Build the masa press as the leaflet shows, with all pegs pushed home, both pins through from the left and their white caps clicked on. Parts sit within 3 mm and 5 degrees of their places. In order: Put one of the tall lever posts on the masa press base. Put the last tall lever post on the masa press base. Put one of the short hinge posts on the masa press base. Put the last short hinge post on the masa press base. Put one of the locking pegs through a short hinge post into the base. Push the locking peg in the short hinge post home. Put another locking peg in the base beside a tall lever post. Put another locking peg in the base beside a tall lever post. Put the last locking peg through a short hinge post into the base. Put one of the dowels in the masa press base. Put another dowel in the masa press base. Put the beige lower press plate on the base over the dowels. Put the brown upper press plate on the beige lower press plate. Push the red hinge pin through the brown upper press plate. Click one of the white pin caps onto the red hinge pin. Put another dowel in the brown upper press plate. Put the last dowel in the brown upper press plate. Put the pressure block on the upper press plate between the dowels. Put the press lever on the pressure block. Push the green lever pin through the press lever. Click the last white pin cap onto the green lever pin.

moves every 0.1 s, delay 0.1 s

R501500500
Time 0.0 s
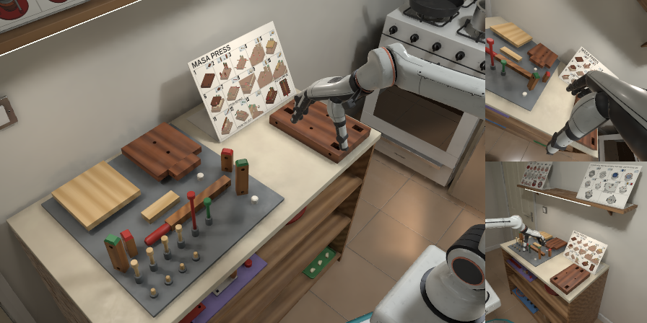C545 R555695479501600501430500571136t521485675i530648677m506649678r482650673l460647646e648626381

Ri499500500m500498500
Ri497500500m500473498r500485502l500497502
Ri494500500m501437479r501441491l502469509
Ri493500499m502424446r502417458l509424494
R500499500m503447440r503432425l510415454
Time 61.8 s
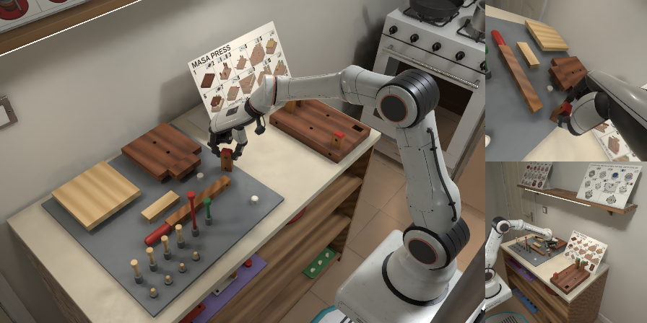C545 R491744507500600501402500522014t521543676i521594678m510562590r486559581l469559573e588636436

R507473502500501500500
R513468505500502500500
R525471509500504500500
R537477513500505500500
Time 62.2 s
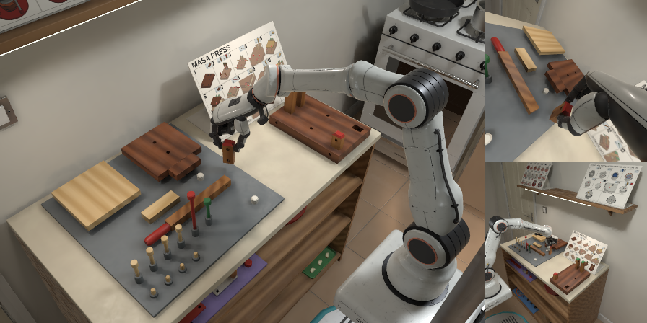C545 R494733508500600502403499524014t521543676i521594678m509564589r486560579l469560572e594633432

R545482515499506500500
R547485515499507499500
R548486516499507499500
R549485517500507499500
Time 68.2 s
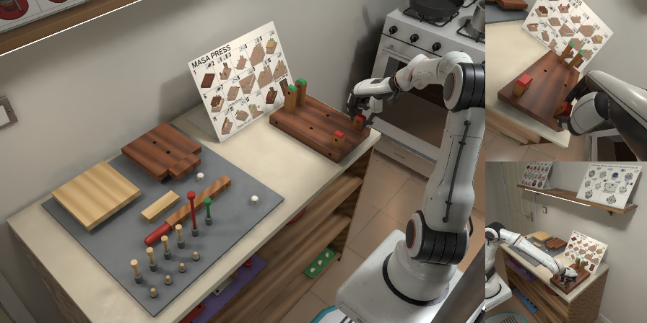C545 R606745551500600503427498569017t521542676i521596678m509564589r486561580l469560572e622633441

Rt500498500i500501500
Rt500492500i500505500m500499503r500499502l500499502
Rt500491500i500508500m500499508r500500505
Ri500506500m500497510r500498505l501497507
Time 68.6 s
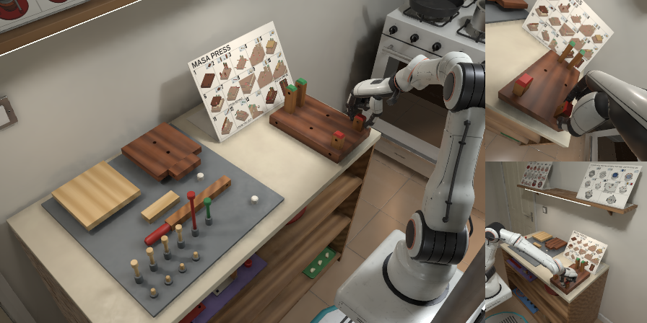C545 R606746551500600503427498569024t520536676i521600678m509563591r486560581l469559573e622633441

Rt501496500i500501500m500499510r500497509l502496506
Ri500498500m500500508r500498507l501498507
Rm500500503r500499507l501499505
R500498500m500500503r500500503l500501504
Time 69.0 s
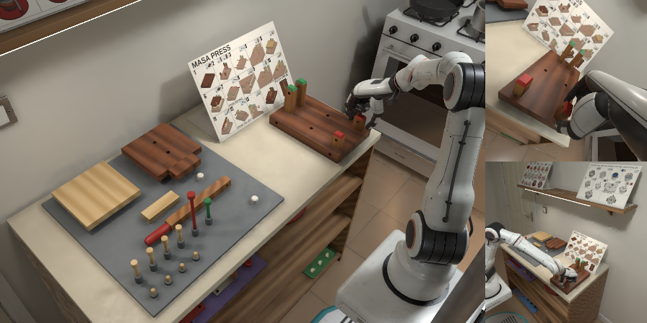C545 R606746551500600503427498569030t521531676i521603678m509562603r486558590l470555581e622633441

R499490500r500500502l500500502
R499481500r500500501l500500501
R500469500m500501501
R500463498
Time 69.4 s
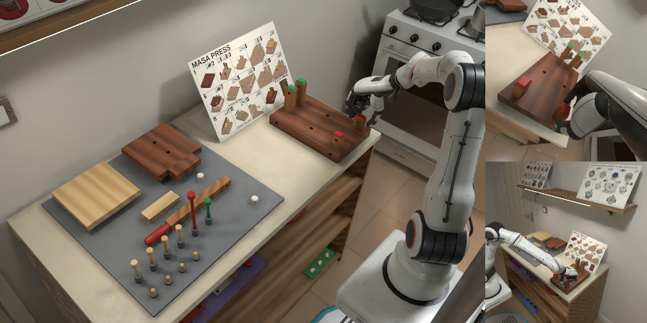C545 R606740551500600503427498569030t521531676i522603678m509561605r486557593l470555584e622632438

R494463493499501501500
R485467487498502502500
R474475479497502502500
R466483472497503502500
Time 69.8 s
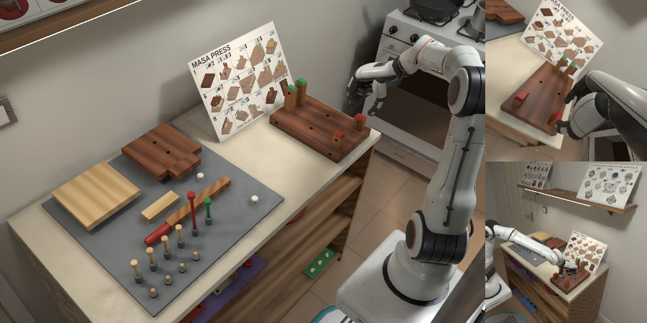C545 R602725547498600502429498570030t521531676i522603678m509562605r486557594l470555584e619628429

R461487468497504503500
R461488467496503503500
R462489468496503503500
R461489469496503503500
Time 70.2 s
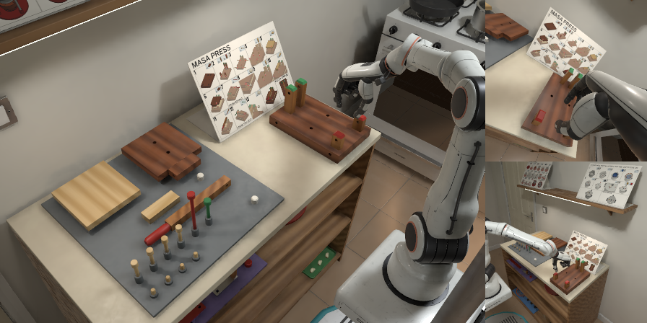C545 R585720534495600497433499574030t521531676i522603678m509562605r486557594l470555584e617626415

R461488467497504503500
R462487466497504503500
R462488466496503504500
R460489467496503504500
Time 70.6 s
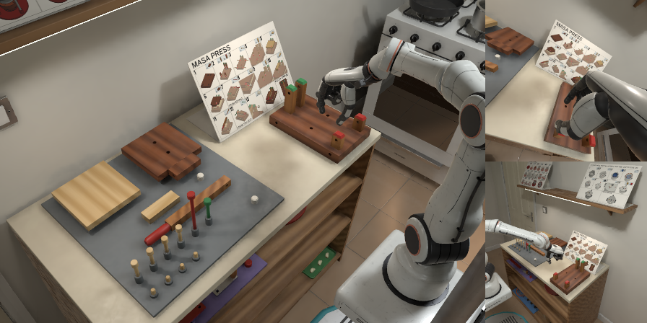C545 R568715519491599493437499578030t521531676i522603678m509562605r486557594l470555584e618625402

R462491467497504504500
R464493466497505504500
R464495464497506504500
R465496464498507505500
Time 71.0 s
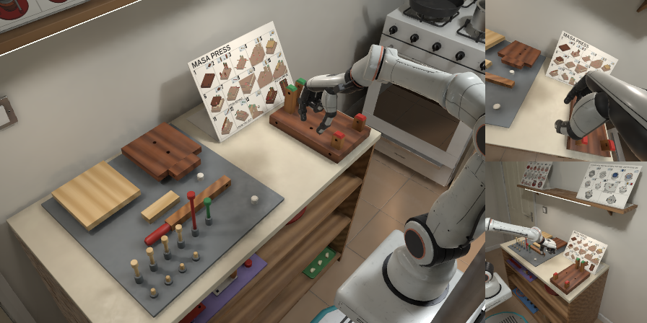C545 R551711504485598490443500582030t521531676i522603678m509562605r486557594l470555584e622626393

R465494463498507505500
R465493463498506505500
R465493463497506505500
R466495465497507505500
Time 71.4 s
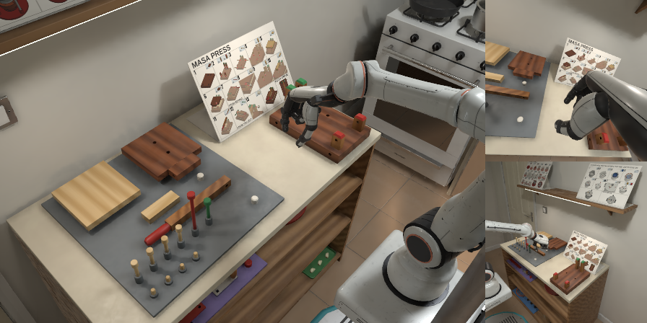C545 R535709488478597490452499588030t521531676i522603678m509562605r486557594l470555584e631628387

R465496465497507505500
R465496465497507505500
R464496465497507505500
R464496465497507505500
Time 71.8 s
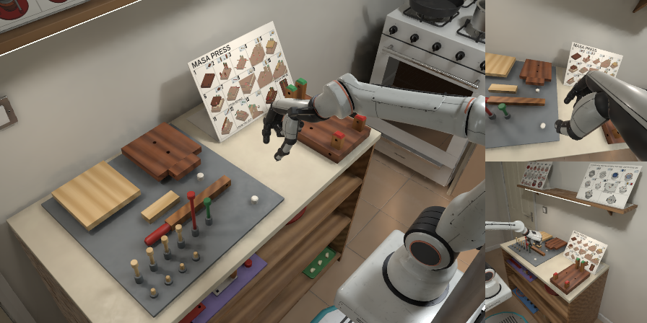C545 R520707473471595490462499593030t521531676i522603678m509562605r486557594l470555584e637628391

R464496465497507505500
R464496464498507505500
R465497465498506504500
R465497464497506505500
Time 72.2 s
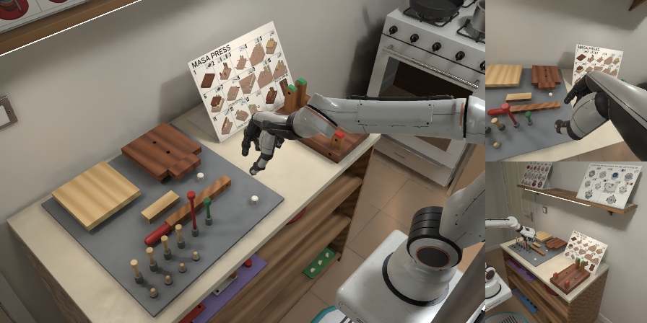C545 R504706457464593491473499596030t521531676i522603678m509562605r486557594l470555584e635627399

R465499464497507505500
R464501465498507504500
R463502466498507504500
R462502466498507504500
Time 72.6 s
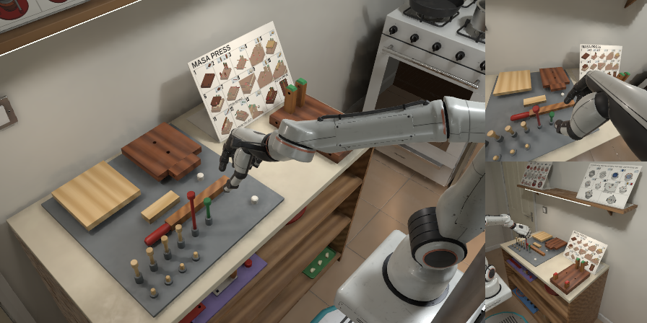C545 R487705442458590494484499599030t521531676i522603678m509562605r486557594l470555584e623625404

R463503466499507504500
R462505464499507504500
R462506465499507504500
R463507468499506504500
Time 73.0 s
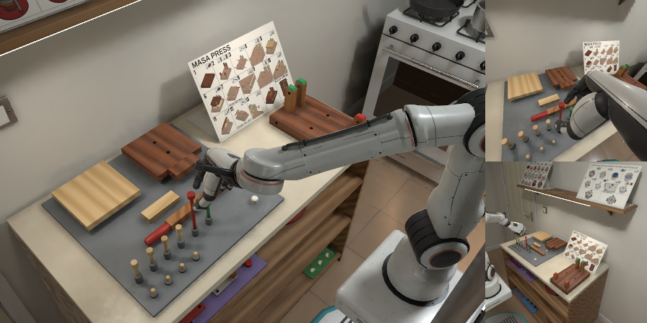C545 R470707426452588498496499600030t521531676i522603678m509562605r486557594l470555584e604626403

R463511471499506504500
R462516475499506504500
R464525482500504503500
R468532488500503502500
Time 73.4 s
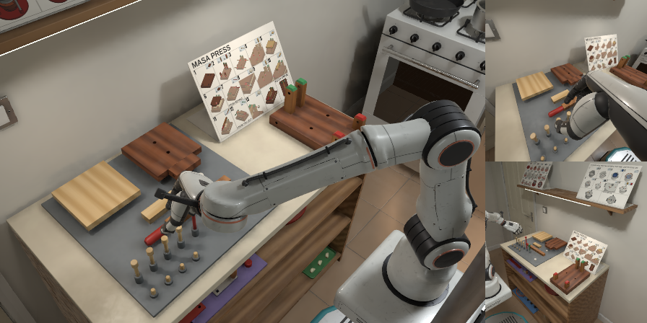C545 R453713414448586503506500600030t521531676i522603678m509562605r486557594l470555584e584632398

R477535494499502502500
R485535497499501502500
R494528500
R499522501
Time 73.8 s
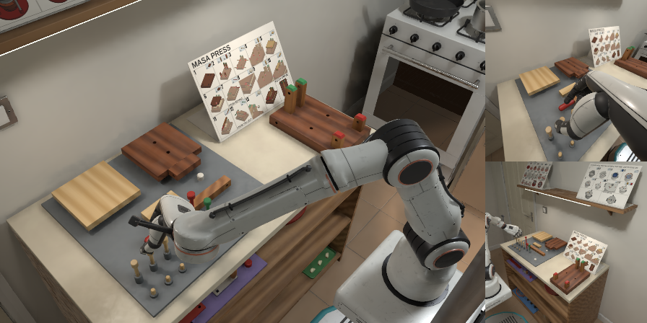C545 R444728411447585505509500600030t521531676i522603678m509562605r486557594l470555584e572638395

R502511501
hold
hold
hold
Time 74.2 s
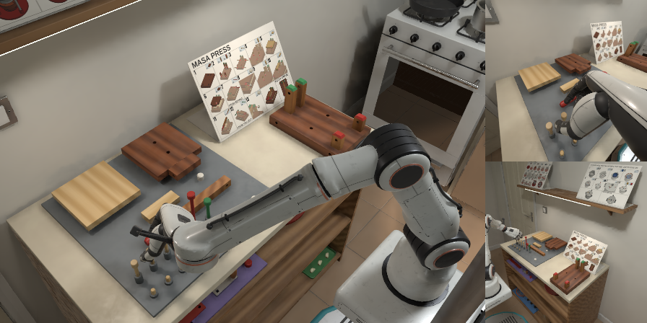C545 R443732412447584504509501600030t521531676i522603678m509562605r486557594l470555584e572638395

hold
R501500501t500504500i500495500
R501502500
R501506500501500500500t500504500i500495500
R500508501t500503500i500495500
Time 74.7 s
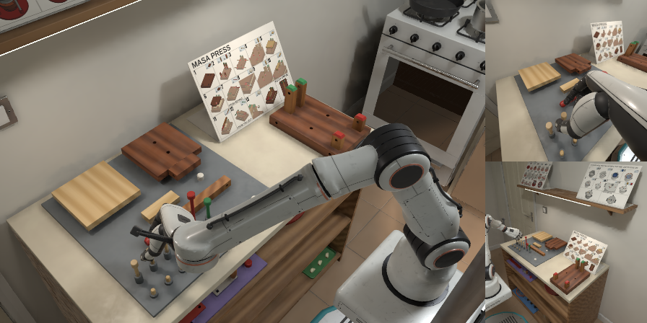C545 R443734412447585505508500600024t522535676i522598678m509562605r486557594l470555584e571639395

R500510501t500503500i500495500
R501510501t500503500
R502510501t500503500
R501509501t500504499i500494498m500500499r500500499
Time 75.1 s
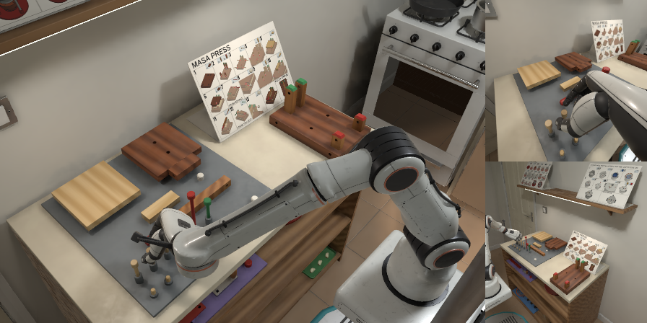C545 R443739412447585505509500600018t522538676i522594678m509562605r486557594l470555584e569640395

R501506500t499501500i499499500m500500501r500500501
R501504500t500502500i500497500m500500499r500499500
Rt501507498i501492498m500500496r500500497l501501497
Rt500500501i500501500m500500501r499500500l500500501
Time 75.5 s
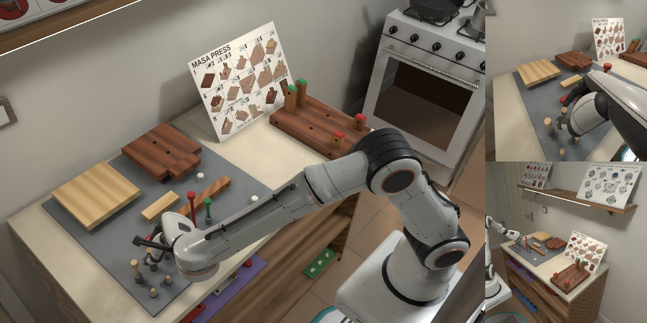C545 R443741412447585505509500600012t522542676i522589677m509562603r486557593l470556583e568641395

Rt500498501m500500502r500500501l500500501
hold
Rt500502500i500499500
Rt500506500i500496500
hold
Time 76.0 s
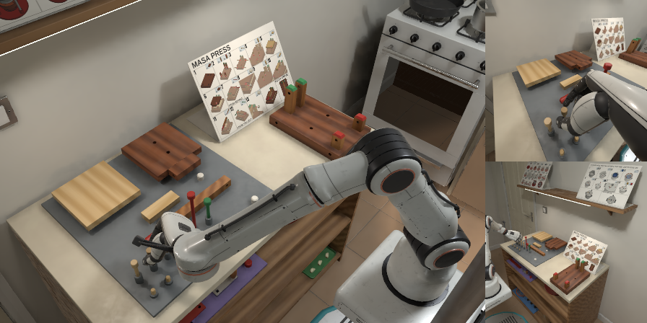C545 R443741412447585505509500600014t522542677i522591678m509562605r486557594l470556584e568641395

Rt500505500i500496500
Rt500504500i500496500
Rt500504500i500496500
Rt499504500i500496500
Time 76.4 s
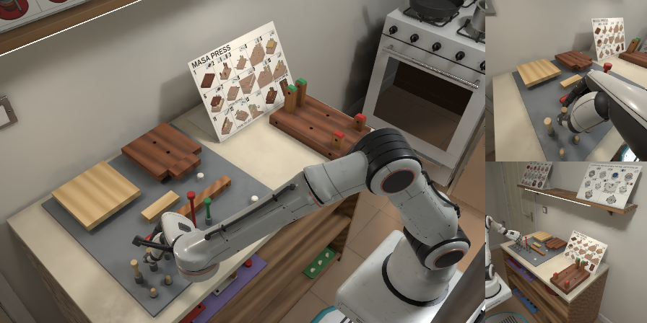C545 R443741412447585505509500600004t522548677i522586678m509562605r486557594l470556584e568641395

Rt499501500i500498500
Rt500508498i501492498m500500498r500500498l501500499
Rt502515495i503485495m500499495r500500496l501500496
Rt503522492i504479492r500500496
Rt502521492m500500495r500500496l501501496
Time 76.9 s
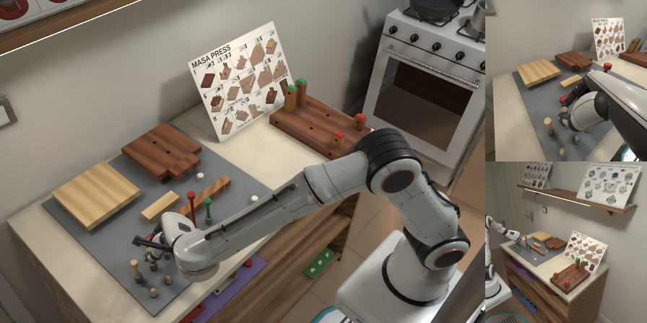C545 R443741412447585505509500600000t522551676i523583678m509561601r486557590l470556581e568641395

Rt502522492i503478492m500500495r500500496l501501496
Rt502523492r500501496
Ri503477492m500500496r500501496l500501497
Ri504477491m500500496r500501496l500501497
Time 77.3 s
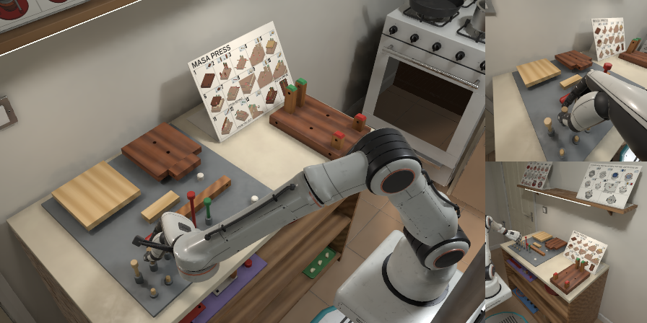C545 R443741412447585505509500600000t522551676i523583678m509561596r486557585l470557577e568641395

Rt503524492m500500496r500501496l500501497
Rm500500496r499501497l500501497
R501496500m500501497r499501497
R501493500m500501497r499502498l499501498
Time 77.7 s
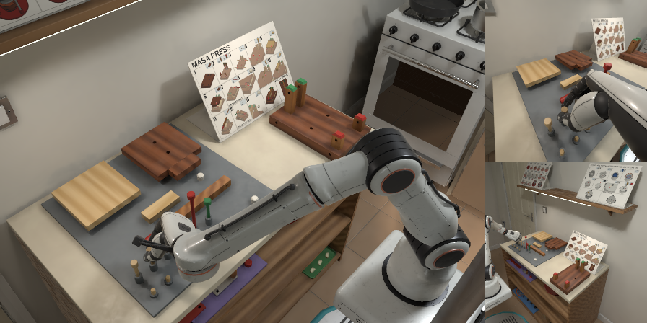C545 R443741412447585505509500600000t522551676i524583678m509562591r486558581l470559573e568640395

R501490500
R501489500t503524491m500502499r500502499
R501486500
R501483500
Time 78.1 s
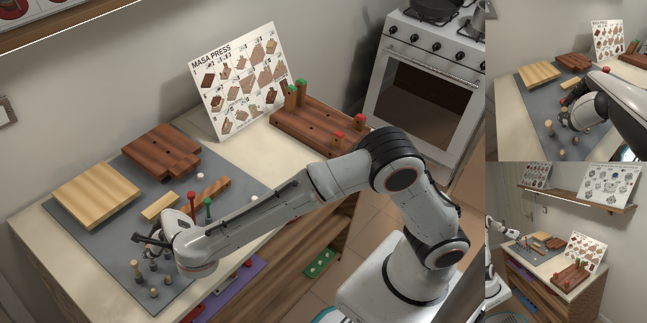C545 R443736412447585505509500600001t522551676i524583678m510564589r486560579l468559572e570639395

R501481500
R501479500
R503471499
R506462497
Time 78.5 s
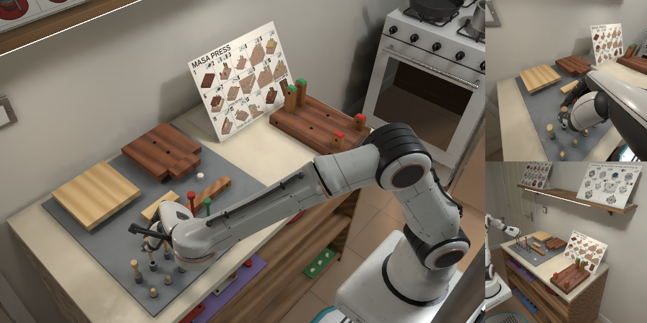C545 R443727412447585505509500600001t522551676i524583678m510564589r486560579l468559572e573637396

R514462496500498498500
R522468496500497496500
R533478497500495493500
R541489499499493490500
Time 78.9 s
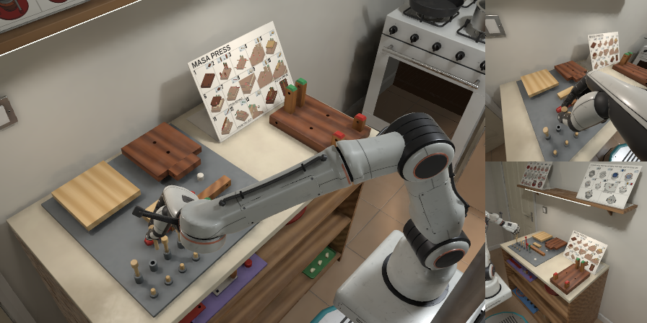C545 R452713410452587503504499600001t522551676i524583678m509564589r486560579l468559572e584632397

R544495503500492488500
R542497508501491487500
R538499516501491486500
R534500525502491485500
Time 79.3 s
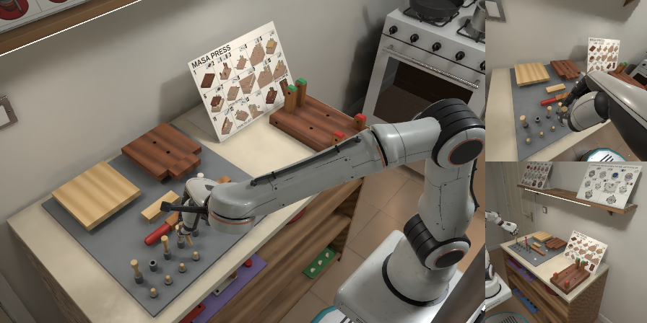C545 R471712413468595498491499600001t522551676i524583678m510564589r486560579l468559572e598627401

R532501529503492485500
R531501528503492486500
R532501528504492486500t504524492
R532500529504492486500
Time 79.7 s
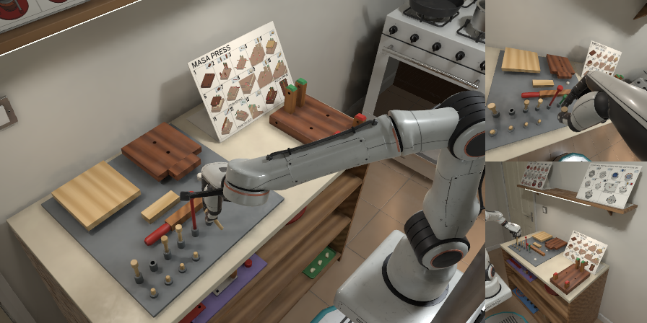C545 R485713425489599500477498597001t522551676i524583678m510564589r486560579l468559572e606626404

R533501529504492486500
R533502529504491486500
R532503529504492486500
R531503531504492486500
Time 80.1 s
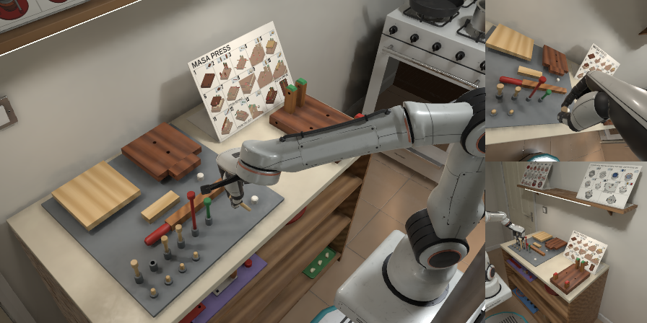C545 R500714438509599505464499593001t523551676i524583678m509564589r486560579l468559572e612625405

R529506531505492486500
R529509531506492486500
R528514531506493486500
R527516532507493486500
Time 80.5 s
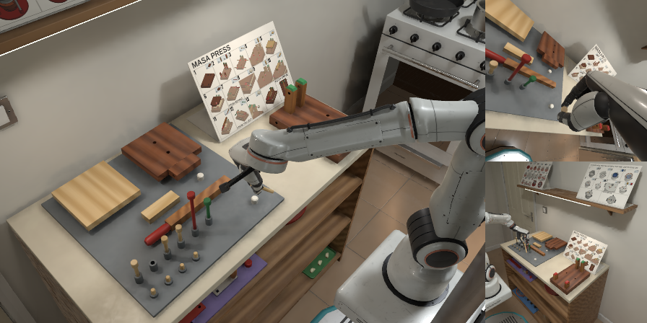C545 R514718452528595514453501588001t523551676i524583678m509564589r486560579l468559572e614625405

R527517530507493487500
R528517530508493487500
R529517531508493487500
R527516530507493487500
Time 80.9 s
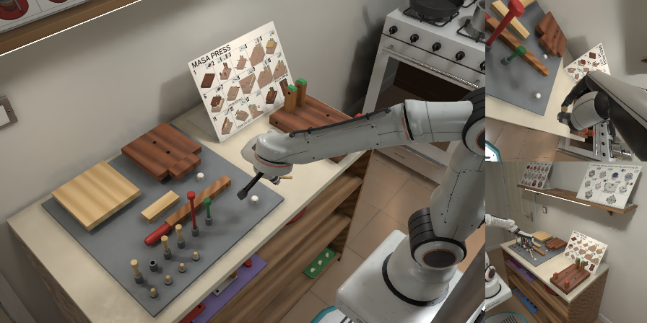C545 R526725466544586527444503583001t523551676i524583678m509564589r486560579l468559572e614625406

R528517531507492487500
R528517531508492487500
R529518532508493487500
R528520531507493488500
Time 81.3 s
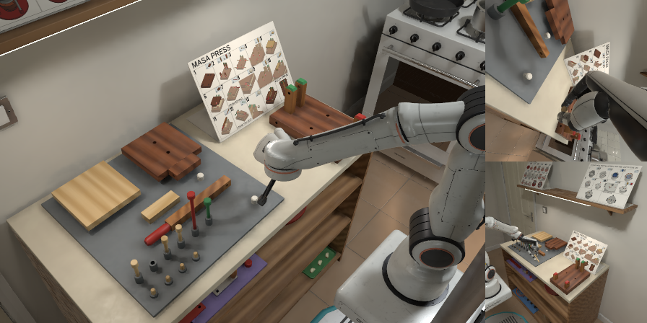C545 R539732480557572540436507577001t523552676i524583678m509564589r486560579l468559572e611625407

R527524530506493489500
R527527529506493490500
R525531529505494492500
R523533528505494493500
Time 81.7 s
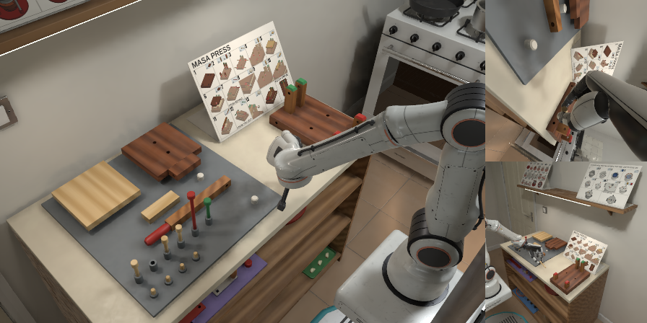C545 R551743494563560550431512572001t523552676i524583678m509564589r486560579l468559572e605626410

R520534524504495494500
R516533519503496496500
R510526512502497499500
R505521506
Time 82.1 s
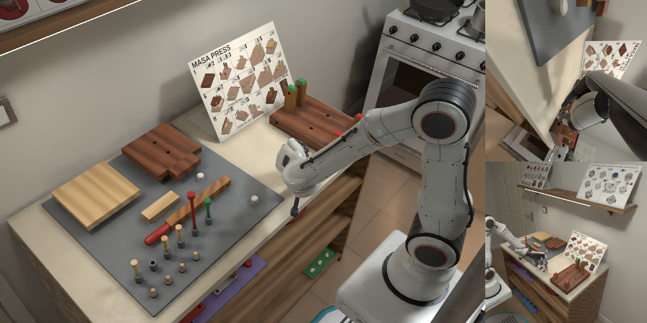C545 R558756503564553555429515569001t523552676i524583678m509564589r486560579l468559572e595629418

R501511501
R501504500t504524491
hold
hold
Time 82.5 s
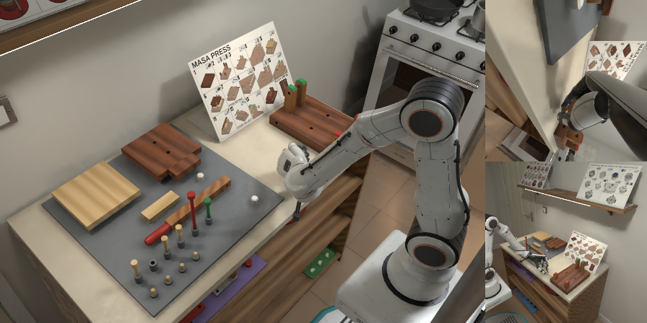C545 R558759504564553556428514568001t524552676i524583678m509564589r486560579l468559572e593630419

R502500500
R503500500501500500500
R505500501501499499500
R506499502501499499500
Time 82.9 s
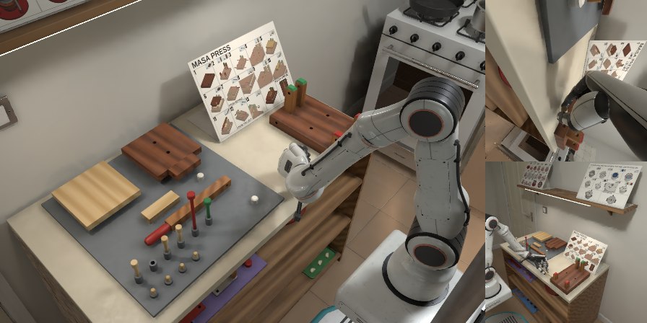C545 R559759504563553557428514568001t524552676i524583678m509564589r486560579l468559572e593630419

R507499502501499499500
R507499502501499499500
R505499502
R504500501
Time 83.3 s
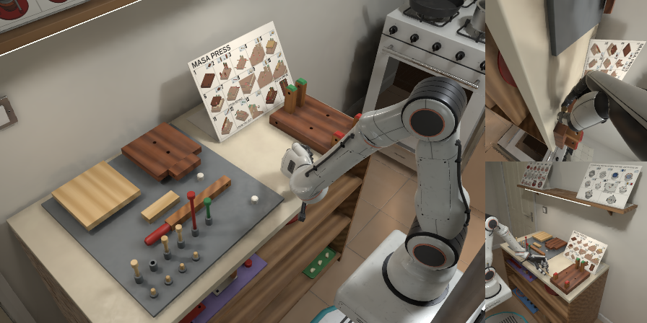C545 R562759505563551558427514567001t524552676i524583678m509564589r486560579l468559572e594629419

hold
R501499500501500499500
R501499500
R501500500500500500500
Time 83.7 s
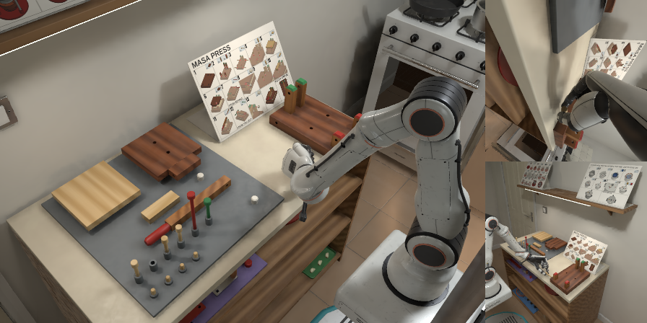C545 R562759505564550558427514567001t524552676i524583678m509564589r486560579l468559572e594629419

R501500500
hold
R500499500
R500499500500499500500
R500499501
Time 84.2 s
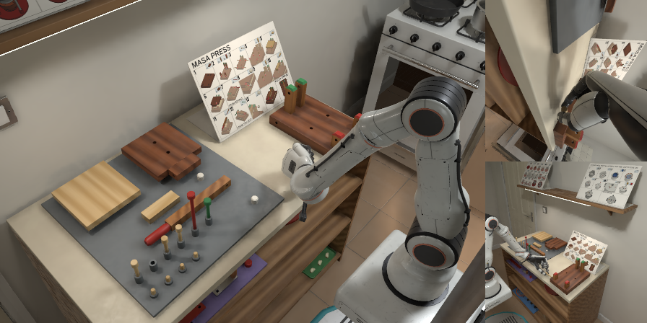C545 R562759505563550559427514567001t524552676i524583678m509564589r486560579l468559572e594629419

hold
R501500501
R502500501
R502499502
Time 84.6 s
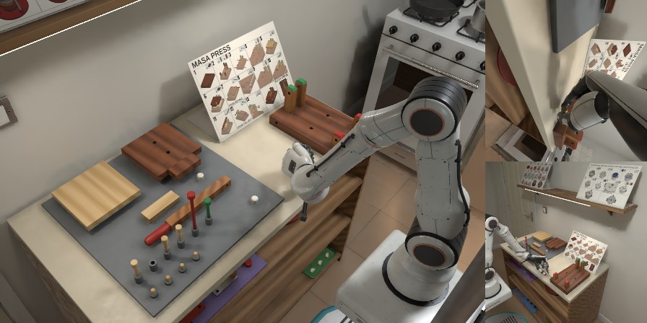C545 R562759506563550559427514567001t524552676i524583678m509564589r486560579l468559572e594629420

R503499502
R503499502
R504499502
R504499503
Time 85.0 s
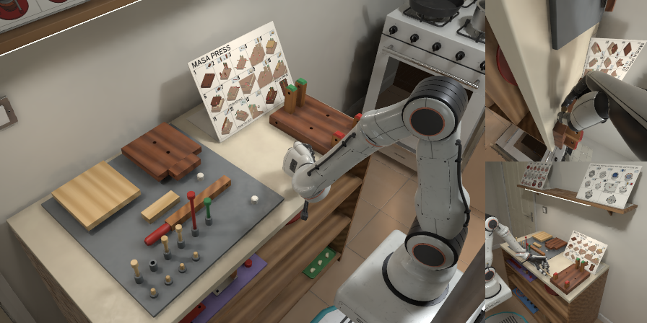C545 R563758507563550559427514567001t524552676i524583678m509564589r486560579l468559572e595629420

R504500503
R504500503
R503500502
hold
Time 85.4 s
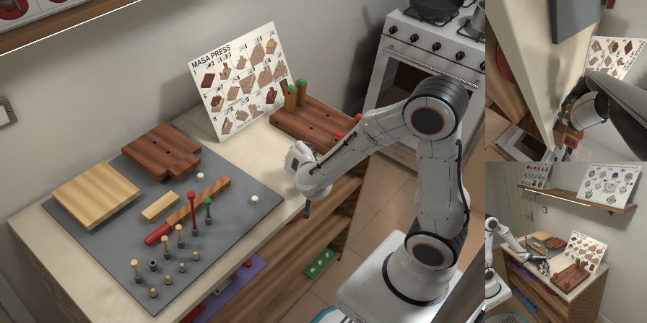C545 R564759508563550559427514567001t524552676i524583678m509564589r486560579l468559572e595629420

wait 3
R502499501
R503499502
R505499503499500501500
R506499504
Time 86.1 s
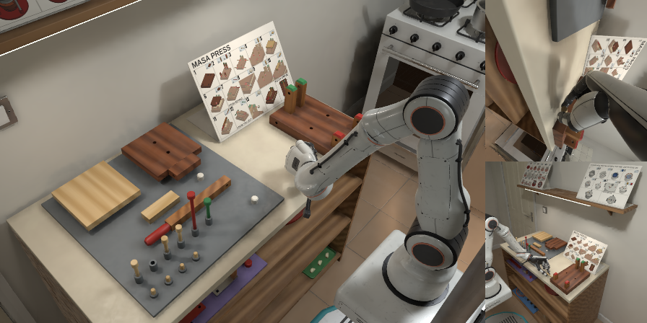C545 R565759508563551559427514567001t524552676i524583678m509564589r486560579l468559572e596629420

R506498505
R505499504
R505500504
R506500505
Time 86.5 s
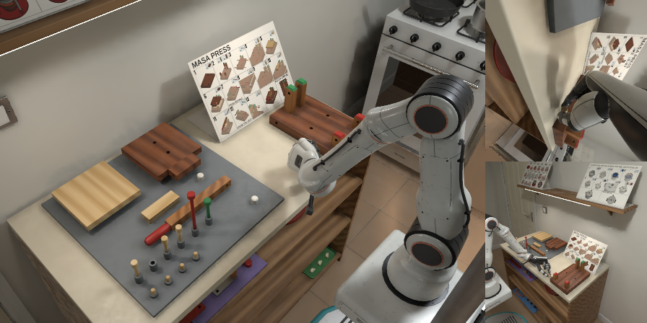C545 R567758510563551558427514566001t524552676i524583678m509564589r486560579l468559572e597629421

R507500506
R506500506
R507499506501500500500
R506499505
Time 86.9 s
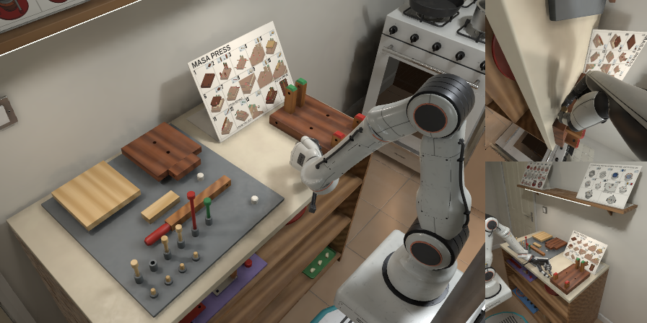C545 R569759513563551558427514566001t524552676i524583678m509564589r486560579l468559572e598629421

R506499505
R505499505
R505499505
R505499505
